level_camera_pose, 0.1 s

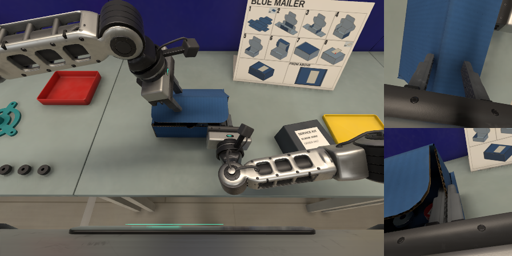R 99 400 314, 2 10 100, 100 3 -3, 2. L -39 323 299, 31 93 21, -1 22 -98, 45. Base. Head 0 57. Camera 504, 0 84 54, 100 0 0
R525600329502510600600503497002 L490581325531593521499522402045 B500500500 E500500

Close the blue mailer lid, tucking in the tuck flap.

R525600329502511599600503497000
